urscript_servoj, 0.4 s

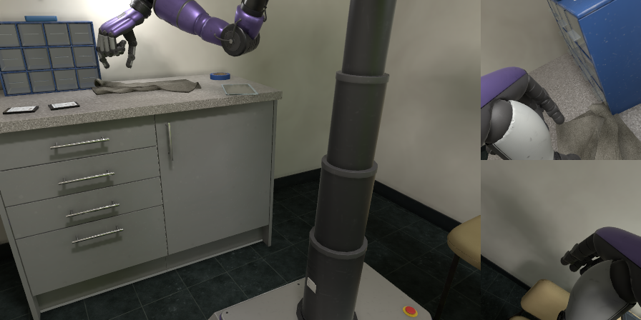R joints 70 5 -66 109 34 -114 78, 659 83 1328, 0 0 -100, 100 0 0, 168, tips 26 -18 216, 37 182 218, 7 183 219, -22 184 213, -49 181 180. L joints -6 23 122 93 -36 -87 58, -424 1009 1039, -4 16 -99, 100 6 -3, 43, tips 26 -34 218, 27 -130 219, 10 -77 130, -18 -71 116, -38 -69 104. Torso joints 759. Camera -663 -636 1231, 43 82 -39, 89 -46 0
servoj([1.2168, 0.0831, -1.1543, 1.8951, 0.5949, -1.9949, 1.3555]) # right
rq_move(0) # right
set_thumb([0.026, -0.018, 0.216]) # right
set_index([0.037, 0.182, 0.218]) # right
set_middle([0.007, 0.183, 0.219]) # right
set_ring([-0.022, 0.184, 0.213]) # right
set_little([-0.049, 0.181, 0.180]) # right
servoj([-0.1049, 0.4051, 2.1371, 1.6203, -0.6256, -1.5263, 1.0050]) # left
rq_move(190) # left
set_thumb([0.026, -0.034, 0.218]) # left
set_index([0.027, -0.130, 0.219]) # left
set_middle([0.010, -0.077, 0.130]) # left
set_ring([-0.018, -0.071, 0.116]) # left
set_little([-0.038, -0.069, 0.104]) # left
set_torso([0.759])

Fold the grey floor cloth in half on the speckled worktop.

servoj([1.2174, 0.0829, -1.1529, 1.8946, 0.5965, -1.9949, 1.3542]) # right
servoj([-0.0108, 0.3338, 2.0254, 1.7910, -0.6834, -1.6779, 0.9507]) # left
set_little([-0.037, -0.069, 0.104]) # left
